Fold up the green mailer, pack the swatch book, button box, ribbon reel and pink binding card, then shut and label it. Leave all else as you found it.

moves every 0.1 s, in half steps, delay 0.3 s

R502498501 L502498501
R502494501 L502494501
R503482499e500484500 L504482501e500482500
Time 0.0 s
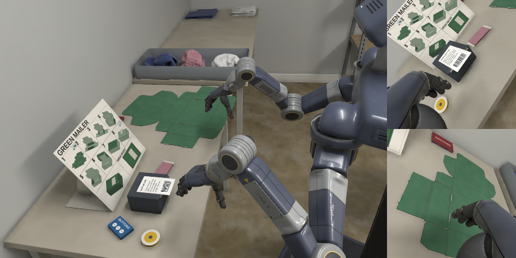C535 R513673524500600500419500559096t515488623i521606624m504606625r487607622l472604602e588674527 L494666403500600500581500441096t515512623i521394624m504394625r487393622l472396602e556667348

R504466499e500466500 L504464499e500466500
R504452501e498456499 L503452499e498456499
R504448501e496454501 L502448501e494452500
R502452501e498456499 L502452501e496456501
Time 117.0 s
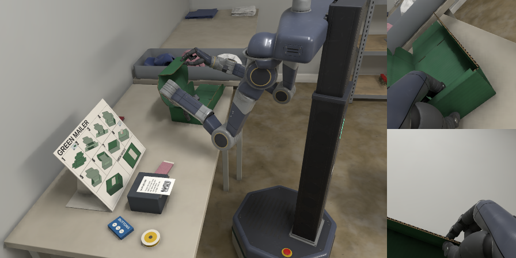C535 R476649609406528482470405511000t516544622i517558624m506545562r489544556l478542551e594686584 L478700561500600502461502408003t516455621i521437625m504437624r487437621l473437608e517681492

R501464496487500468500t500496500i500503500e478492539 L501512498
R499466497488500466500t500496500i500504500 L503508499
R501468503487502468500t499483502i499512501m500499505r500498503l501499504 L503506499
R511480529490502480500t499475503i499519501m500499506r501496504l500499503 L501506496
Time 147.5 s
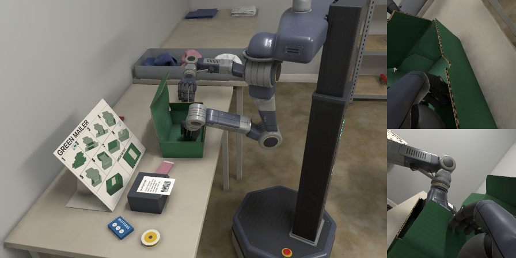C535 R482680559494580440490440421067t515505624i522589625m504587625r488589622l473590609e558666604 L482704519477597501504502400062t515492624i521414626m504415625r487415622l472412610e558686498

R496530486506500500500i499498501m500503501 Li503490499
R497530491509500499500
R497524495516500497500i500498500 Li503491500
R498518499520500496500e499494510
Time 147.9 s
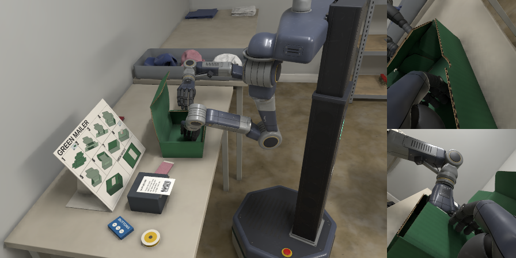C535 R481685555494582443491443419068t515505624i521590626m504587625r488589622l473590609e557667602 L482704519477597501504502400062t515491624i521414625m504415625r487415622l472412610e558686498

R497514501522500497500m499501500e498492512
R499514502524500498500m499500500
R499514504526500498500m499499500 Li502492500
R497514508527500496500m500498500
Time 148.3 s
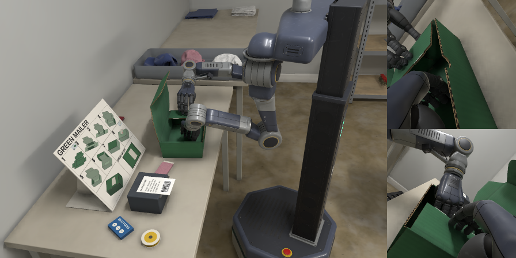C535 R481689555496589455490455411069t515505624i521588626m504590626r488589622l473590609e557666604 L482704519477597501504502400062t515492624i521414625m504415625r487415622l472412610e558686498

R497516508527500496500m500497500
R496516505524500498500
R497510503515500499500m500496500
Ri499498500 Lt510498501i503493500
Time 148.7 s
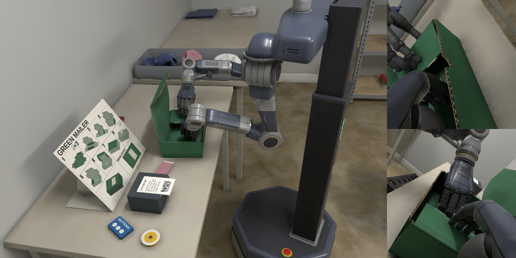C535 R481693557498597476489475404070t515505624i521589625m503591626r488589622l473590609e555664605 L482704519477597501504502400062t515492624i521414625m504415625r487415622l472412610e558686498

Rm501496500
R497502501m501496499
R497504501503502499500t500505500i500499500m500499500r500495500l500494500
R495514503509502499500t500512500m500501500r500488500l500487500
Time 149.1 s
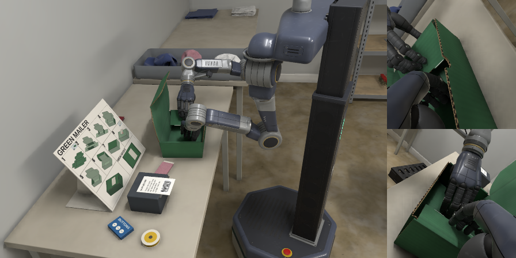C535 R481693557498598480489480403069t515505624i521589625m504590626r488589622l473590609e555663605 L482704519477597501504502400062t515492624i521414625m504415625r487415622l472412610e558686497

R492524504518500498500i500499500r500488500l499488500 Li503494500
R495528503520500496500t500511500i499500500r500502500l499489500
R498524499518500498500t500510500i500501500l500494500
R498514499511500499500t500502499i500496500m500498500r500501500l500509500
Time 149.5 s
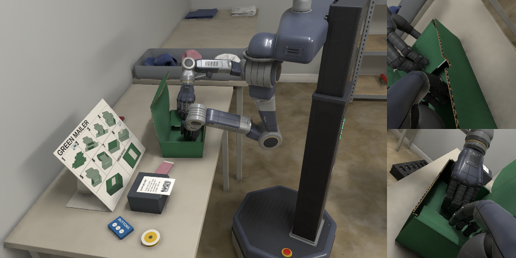C535 R481696558499599487489487402059t515515625i521588625m504590625r488581622l473578609e554662605 L482704519477597501504502400062t515492625i521414625m504415625r487415622l472412610e558686497

Rt500502499i500493500m500495500r500499500l500509500 Li502494500
Rt500502499i500492500m500495500r500499500l500505500
Ri500494500r500499500
Rt500502500i500494500m500497500
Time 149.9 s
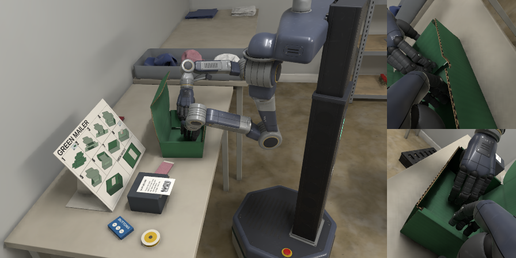C535 R481699558499600495489495401050t515522624i521586625m504587625r488585622l472582609e553662604 L482704519477597501504502400062t515492625i521414625m504415625r487415622l472412610e558686498

R499500502503500499500t500502500
R499500502509500499500i500494500m500497500r500499500 Lt511497500
R497498503511500499500t500502500
Ri500494500m500497500 Li502495500
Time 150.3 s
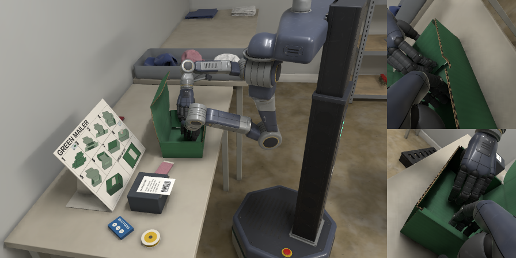C535 R481699558500600496489496401045t516525624i521584625m504585626r488584622l472582609e553662604 L482704519477597501504502400062t515492625i521414625m504415625r487415622l472412610e558686497

R499500502t500502500r500499500
Ri500494500m500497500
Rm500497499
R499498502t500502499i500494499r500499500 Lt511496500
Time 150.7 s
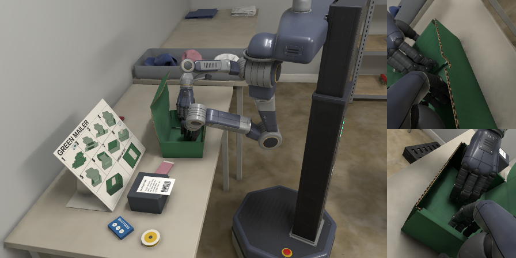C535 R481699559500600501489501401041t516526624i521582626m504583626r488583622l472582609e552661604 L482704519477597501504502400062t515492624i521414625m504415625r487415622l472412610e558686497

R501496503
R501494504m500498500 Li502496501
R501496504r500499500
R498494506
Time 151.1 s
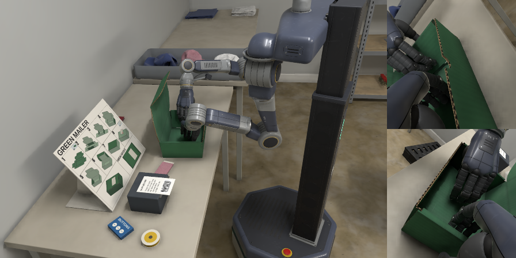C535 R481698559500600501489501401036t516529623i521579625m504581625r488582622l472582609e552661604 L482704519478597501504502400062t515492624i521414625m504415625r487415622l472412610e558686497

Rt500500501 Lt510496501
R499498504r500499500
Lt510495501
Rt500501500i500495500m500498500
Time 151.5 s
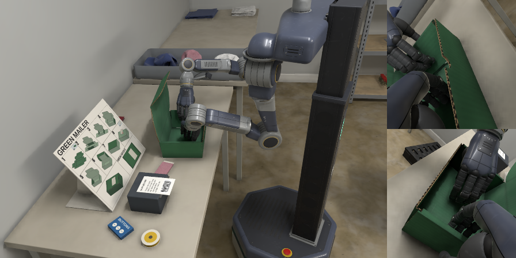C535 R481697559500600501489501401036t516529623i521579625m504581625r488581622l472582609e552661605 L482704519478597501504502400062t515492624i521414625m504415625r487415622l472412610e558686498

Rr500499500
Rt500501500m500497500 Li503496501
Rt500501500i500494500 Li503497501
Rt500502500r500499500
hold
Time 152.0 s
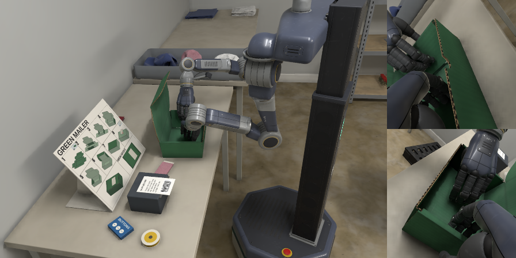C535 R481697559500600501489501401035t516529623i521579625m504580625r488580622l472582609e552661605 L482704519477597501504502400062t515492624i521414625m504415625r487415622l472412610e558686498

Ri500494499m500497499
R499496504t500501499r499499500 Li502497500
R499494504
R499494504m500498500r500499500 Lt509494501
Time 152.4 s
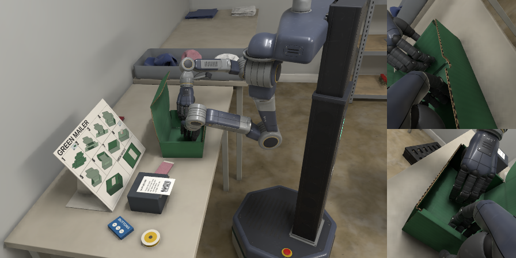C535 R481697559500600501489501401032t516531623i521577626m504578625r488579622l472582609e552661605 L482704519477597501504502400062t515492624i521415626m504415625r487415622l472412610e558686498

R499494504r500499500
Rr500499500
Rr500499500
Rr500499500 Lt509494500
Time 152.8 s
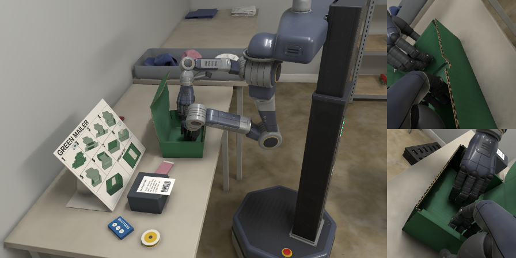C535 R481696560500600501489501401030t516532623i521576625m504577625r487578622l472582609e552661605 L482704519478597501504502400062t515492625i521415626m504415625r487415622l472412610e558686498

Rr500499500
Rr500499500
Rr500498500 Li503498500
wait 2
R499496504r500498499
R499494504 Li502498500
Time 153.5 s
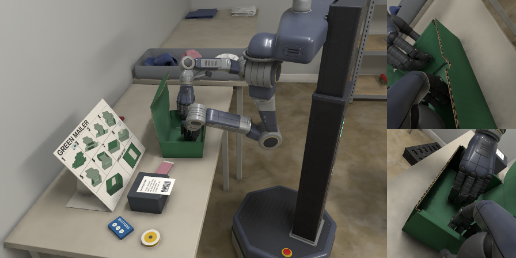C535 R481696560500600501489501401029t516532622i521576625m504577625r487576622l472582609e552660605 L482704519478597500504502400062t515492624i521414625m504415625r487415622l472412610e558686498

R498492506r500499500 Lt508494500
R497492508 Li502499501
R498494506
Lt508493500
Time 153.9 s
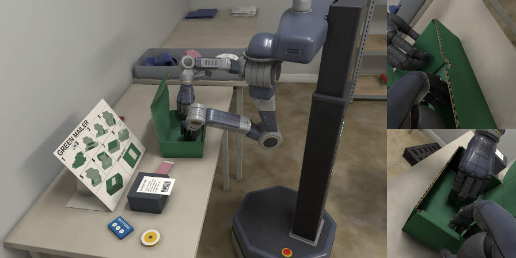C535 R481695560500600501489501401029t516532622i521576625m504577625r487575621l472582609e552660605 L482704519478597500505501400062t515492624i521414625m504415625r487415622l472412610e558686498

hold
Li502499501
hold
Li502500501
hold
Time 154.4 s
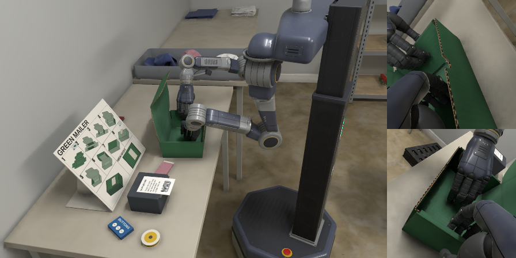C535 R481694560500600501489501401029t516532622i521576625m504577625r487575622l472582609e552660605 L482704519478597501504502400062t515492624i521414625m504415625r487415622l472412610e558686498

Lt508493501
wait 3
Lt508492500
hold
hold
Li502500500
hold
Lt508492501
hold
hold
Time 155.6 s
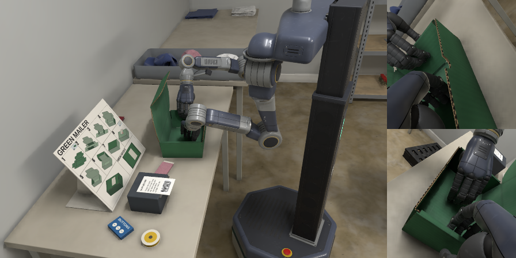C535 R481694561500600501489501401029t516532622i521576625m504577625r487576622l472582609e552660605 L482704519478597501504502400062t515492624i521414625m504415625r487415622l472412610e558686498

Li502501501
Lt508491500
hold
hold
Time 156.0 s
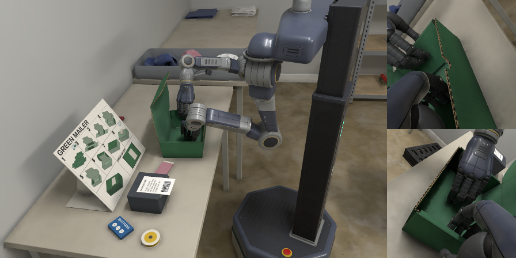C535 R481694561500600501489501401029t516532622i521576625m504577625r487576622l472582609e552660605 L482704519478597500505502400062t515492625i521414625m504415625r487415622l472412610e558686498

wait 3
Li503502501
hold
hold
Lt507491500
hold
hold
Li502502500
hold
Lt507490500
hold
Li502503501
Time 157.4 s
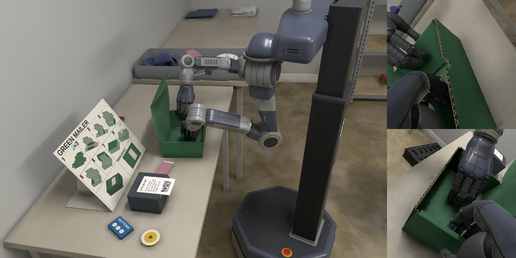C535 R481694561500600501489501401029t516532622i521576625m504577625r487576622l472582609e552660605 L482704519478597501505502400062t514492624i521414625m504415625r487415622l472412610e558686498

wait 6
Li502504501
hold
hold
hold
Lt508489501
hold
hold
Lt508489500
hold
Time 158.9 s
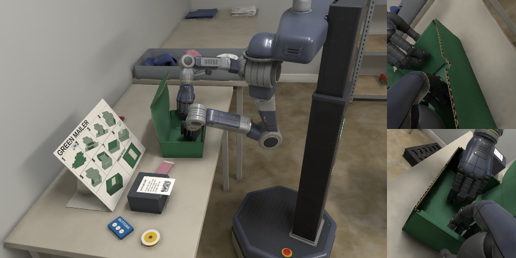C535 R481694561500600501489501401029t516532622i521576625m504577625r487576622l472582609e552660605 L482704519478597501505502400062t514492625i521415626m504415625r487415622l472412610e558686498

hold
hold
hold
Li502504500
Lt507488499
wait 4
Li502505501
R497502501t499500501
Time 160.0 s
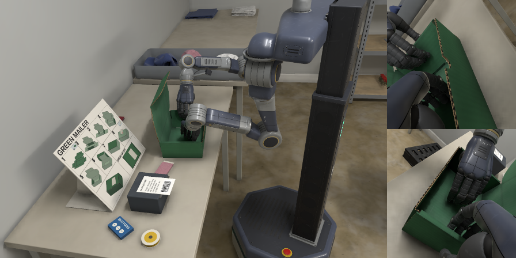C535 R481694561500600501489501401029t516532622i521576625m504577625r487575622l472582609e552660605 L482704519478597501505502400062t514492624i521414625m504415625r487415622l472412610e558686498

R497508497t499496501i500497500m500498500l500498500
R498514493t499490501i500498500l500496500 Lt508488500
R499520491t500488501m500498500l500495500
R499522491501500498500 Lt508487500i502505501
R499522491
R498518493t500499500m500498500
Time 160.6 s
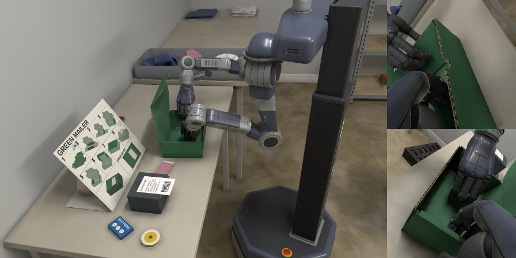C535 R481697559500600500489500401038t515522624i521575625m504575625r487575622l472577609e552661605 L482704519478597501505502400062t514492624i521415625m504415625r487415622l472412610e558686498

Ri499499500
R498504499
Li502505500
Ri500499500
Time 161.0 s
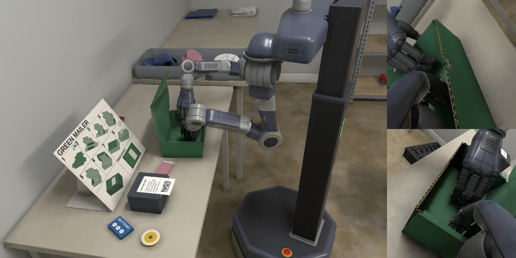C535 R481699558501600501489501401039t515520624i521574625m504574625r487575622l472577609e552661603 L482704519478597501504502400062t514492624i521415626m504415625r487415622l472412610e558686498

Rt500504500i501500500m499500500r500495500l500495500
R497502501 Li502506501
R497502503t500504500r500495500l500495500 Lt508486501
Rt500504500r500500499l500495500
R499500504m501500500l500495500
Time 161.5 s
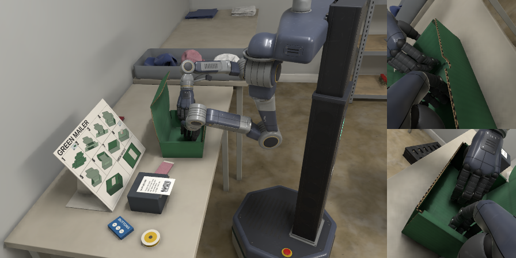C535 R481700558501600501489501401036t515523624i521574625m503574625r487572622l472572609e552662603 L482704519478597501505502400062t514492624i521415625m504415625r487415622l472412610e558686498

R499500504t499503500l500495500 Lt508486500
R499502504t499503500l500495500
Rt500503500r500500501l501500500
Rt500503500l500501500
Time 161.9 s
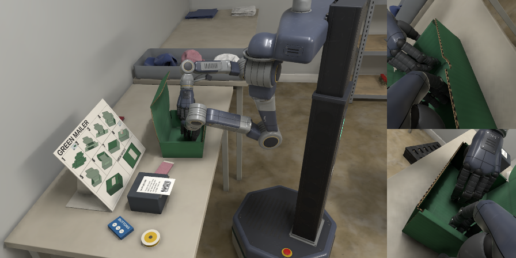C535 R481699558501600501489501401033t515527624i521575625m504575625r487573621l472567609e552661604 L482704519478597501505502400062t514492625i521415626m504415625r487415622l472412610e558686498

Rt500503500
Rt500503500r500500499 Lt508487499i502506500
Rt500503500
hold
Rt500503500
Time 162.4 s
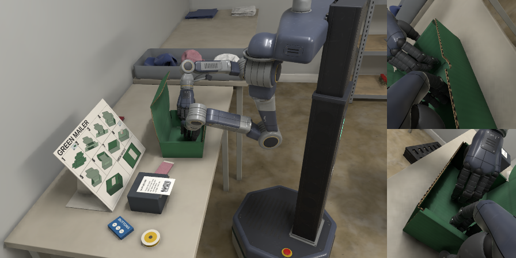C535 R481699558501600501489501401028t515532624i521575625m504575625r487574621l472568610e552662604 L482704519478597501505502400062t514492625i521415625m504415625r487415622l472412610e558686498

hold
Rt500501500i499499500l500503500
Rt501514495i499491499m500495499r500499500
Rt503527488i499484497m500492498r501497500
Rt504532484i500481495m500490497r501496499
Rt504529485r500496499l500499500
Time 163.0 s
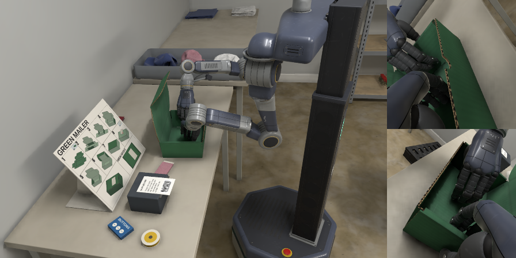C535 R481700559501600501489501401021t515536623i521572625m504573625r487573621l472571610e552662604 L482704519478597501505502400062t514492624i521415625m504415625r487415622l472412610e558686498

Rt504529486i499483495m500491498l500498499
Rr500497500
Rl500498500 Lt508485500
Ri500486496r500497500 Li502505501
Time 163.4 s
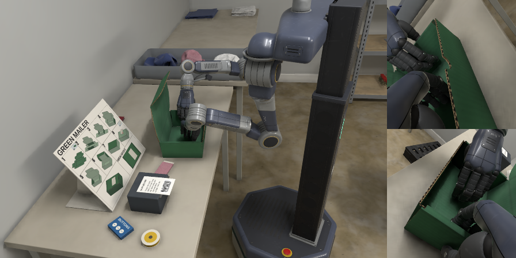C535 R481700559501600501488501401015t515539622i521569624m504570624r488570620l472570609e552662604 L482704519478597501505502400062t514493624i521415625m504415625r487415622l472412610e558686498

Rt504528486i500486496m500494498l500498500
Rr500497500l500498500
Rl500498500
Rm500496499r500498500 Lt508484500
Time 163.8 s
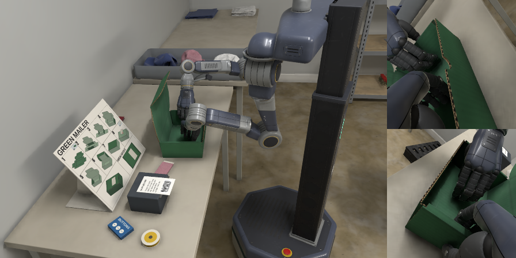C535 R481700560501600501488501401010t515541622i521565624m504566624r488567621l473568609e552662604 L482704519478597501505502400062t514493624i521416625m504415625r487415622l472412610e558686498

Rt503527485i500488496m500496499r500497500l500498500 Li502504501
R498494489
R498490489t503527486m500496499r500497500l500498500
R497486491
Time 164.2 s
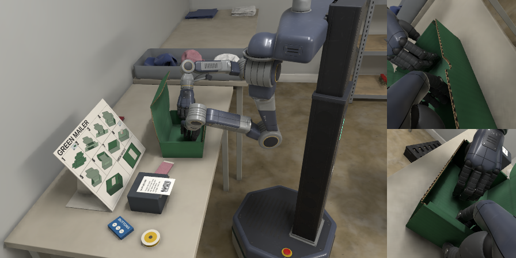C535 R481700560501600501488501401004t515543622i521562623m504563623r488564621l473566609e552662604 L482704519478597501505502400062t514493625i521416625m504415625r487415622l472412610e558686498

R498484493t504528486r500497499 Li502504500
R498482493t504528485i499488496m500495498r500496499l500499500 Li502503500
Ri499487496m500494498l500498500 Lt508484499
R497482491
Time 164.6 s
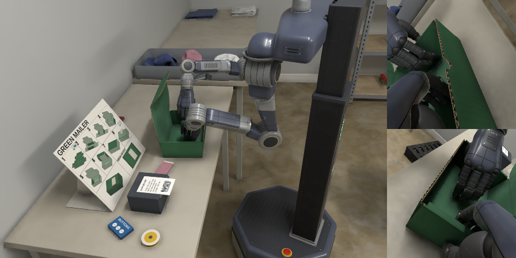C535 R481700560501600502488502401004t515544622i521562624m504564624r487564621l473564609e552662604 L482704519478597501505502400062t514492625i521415626m504415625r487415622l472412610e558686498

Rt504528485i500486495m501493497r501495498
hold
Rt504529484
Rr500496499
hold
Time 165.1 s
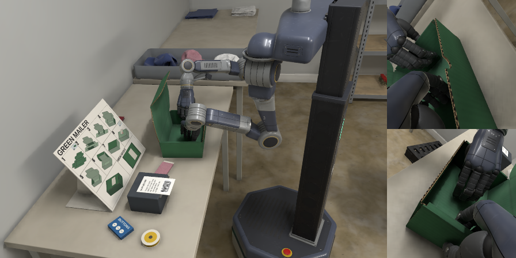C535 R482699560502600502489502401004t515543623i521562624m504563624r488563621l473563609e552661604 L482704519478598501504502400062t515492624i521415625m504415625r487415622l472412610e558686498

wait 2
R497490491r501495498
R497496491 Li502505501
R497502491
R497508491t503529485i499487496r500496499e499498502
R498512489i499488496
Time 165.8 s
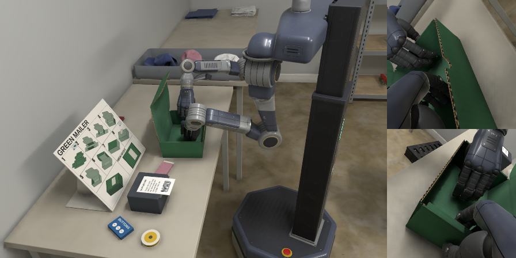C535 R481700560501600501489502401004t515543623i521562624m504563623r488563621l473563609e552661604 L482704519478597501504502400062t515492624i521415625m504415625r487415622l472412610e558686498

R498518489 Li502505501
hold
Rt504531483i499487495m500495499
hold
